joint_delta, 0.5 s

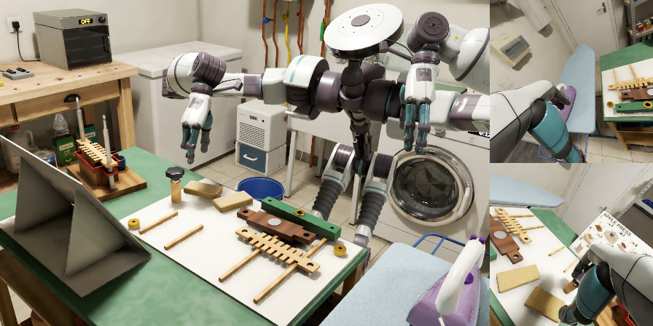R joints 111 73 -53 129 73 -83 44, 640 -296 145, 3 -1 -100, 99 16 3, 43, tips 21 14 153, 21 101 155, 9 54 93. L joints 151 65 -70 136 91 -112 86, 514 252 286, 0 0 -100, -94 -34 0, 119, tips 21 14 152, 30 -130 154, 6 -130 154. Torso joints 281. Camera 1583 394 684, -78 -44 -44, -50 87 3

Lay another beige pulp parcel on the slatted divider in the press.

R415517472536419574535499t500500500i500500500m500500499 L500501500500500501500500
